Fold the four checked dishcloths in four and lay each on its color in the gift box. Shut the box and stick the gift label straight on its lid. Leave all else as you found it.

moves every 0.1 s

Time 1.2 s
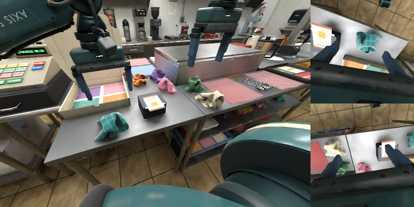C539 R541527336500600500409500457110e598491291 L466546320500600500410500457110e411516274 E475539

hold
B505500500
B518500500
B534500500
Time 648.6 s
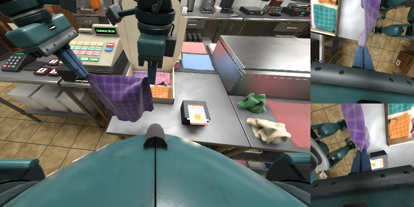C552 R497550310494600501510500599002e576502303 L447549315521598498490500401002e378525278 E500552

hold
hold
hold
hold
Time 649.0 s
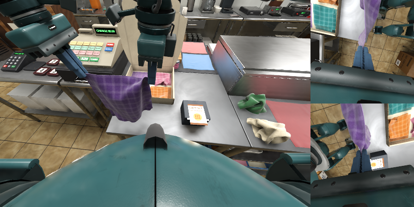C552 R497550310494600501510500599002e576502303 L447549315521598498490500401002e378525278 E500552

hold
hold
hold
hold
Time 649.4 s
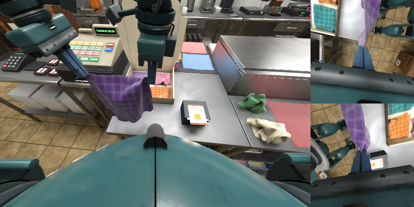C552 R497550310494600501510500599002e576502303 L447549315521598498490500401002e378525278 E500552

hold
hold
hold
hold
hold
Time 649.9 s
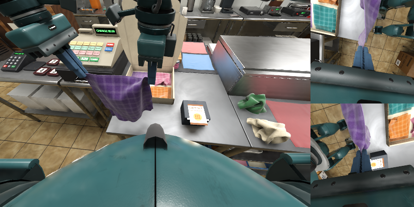C552 R497550310494600501510500599002e576502303 L447549315521598498490500401002e378525278 E500552

R501503494499500500500 L499503494498500500500
R501506487497500500500 L499506487497500500500
R500507485496500501500 L499507485496500500500
R500507485496500501500 L499507486496500501500
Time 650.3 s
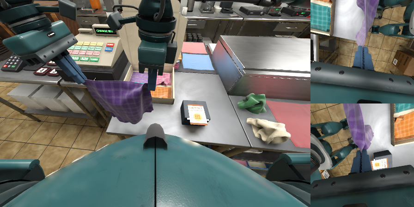C552 R497552306493600498510503599002e576503304 L447551311521598494490496401002e376526277 E500552

R501507485496501501500 L498508486496500501500
R501507485496500501500 L498508485496500500500
R501507485496500502500 L498507485496500500500
R501507485496500502500 L498507485496500501500
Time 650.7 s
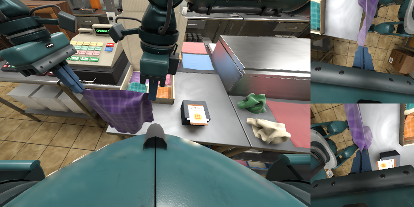C552 R498556298491599491510510599002e578505304 L446555304520597488490490401002e375527274 E500552

R502507485496500501500 L498507486496500501500
R501507485496500501500 L499507486496500500500
R501507485495500501500 L498507486496499500500
R501508486496500501500 L498507486496499500500
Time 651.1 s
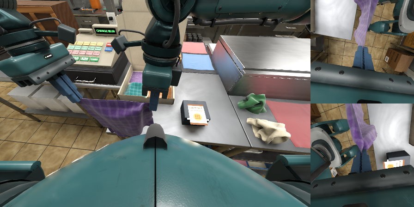C552 R498559292489598485510516598002e579508305 L445558297520596482490484402002e373529271 E500552

R500509492497500501500 L499508491497500500500
R500510497 L500510496498500500500
R500511499e500502501 L500512498498500501500
R500511499499500500500 L499512498
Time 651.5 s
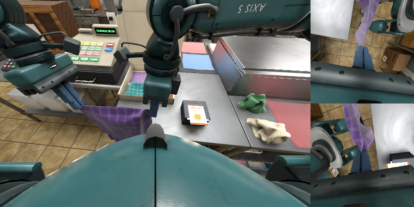C552 R498564290489598483510518598002e580510305 L445563295519596479490481402002e372531270 E500552

R500511498498500500500 L499511499499500500500
R500512497 L500511499
R500512497 L500511499499500500500
R501510498499500500500 L499510499
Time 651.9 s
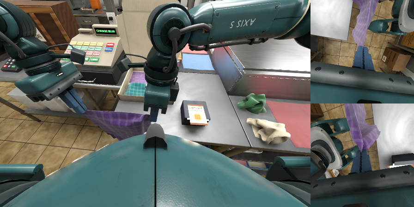C552 R498569289489598481510520598002e579512306 L444567295519596478490480403002e372532269 E500552

R501506498 L499506499499500500500
L500502500
R500501500
hold
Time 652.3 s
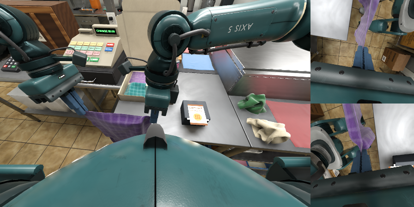C552 R498570289489597481510520597002e580513307 L444568295519595477490479403002e371533269 E500552

hold
hold
hold
hold
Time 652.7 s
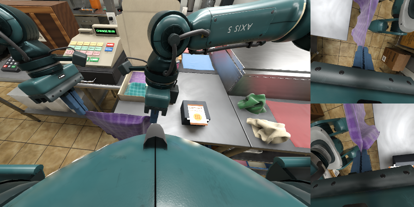C552 R498570289489597481510520597002e580513307 L444568295519596477490479403002e371533269 E500552

hold
hold
hold
hold
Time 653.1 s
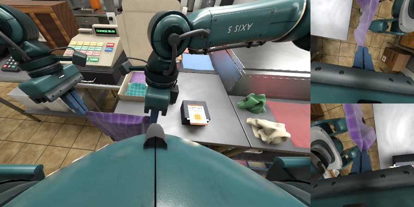C552 R498570289489597481510520597002e580513307 L444568295519596477490479403002e371533269 E500552

hold
hold
hold
hold
